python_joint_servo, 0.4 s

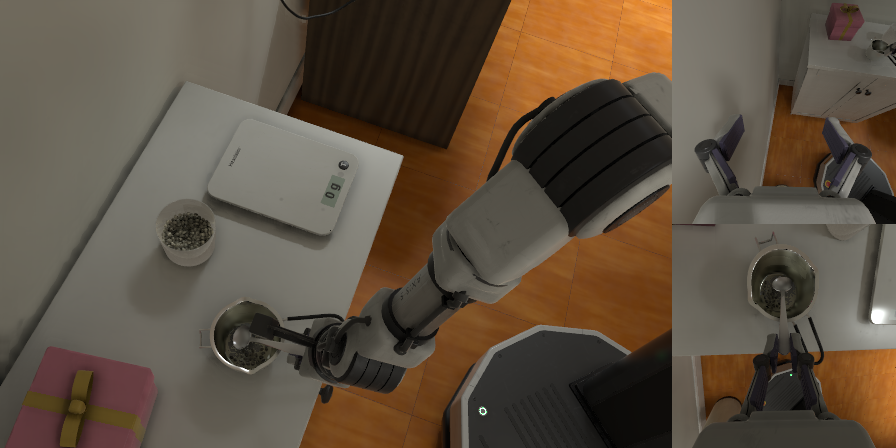R joints 111 -6 88 -53 -27 -87, 610 -285 97, 12 -39 -91, -63 -74 23, 15. L joints 138 38 112 86 -22 28, 604 315 284, 59 -52 -62, -63 -77 4, 96. Torso joints 760. Camera 764 -58 963, -29 -39 -88, -90 43 10
right.servo_j([1.933, -0.113, 1.538, -0.919, -0.474, -1.521])
right.gripper.move(0.015)
left.servo_j([2.414, 0.660, 1.948, 1.499, -0.379, 0.484])
left.gripper.move(0.096)
torso.move(0.760)

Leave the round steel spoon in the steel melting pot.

right.servo_j([1.918, -0.107, 1.542, -1.042, -0.395, -1.034])
right.gripper.move(0.000)
